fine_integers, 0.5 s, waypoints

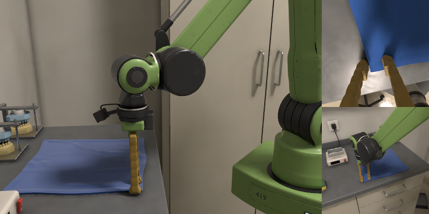R 483 -249 20, 0 -1 -100, -74 -67 1, 27. Camera 937 220 392, -73 -62 -28, -65 76 -1
48320,-24888,1957,28639,-12758,-5,2694

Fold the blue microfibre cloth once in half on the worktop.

47533,-25583,1841,28705,-12788,41,0
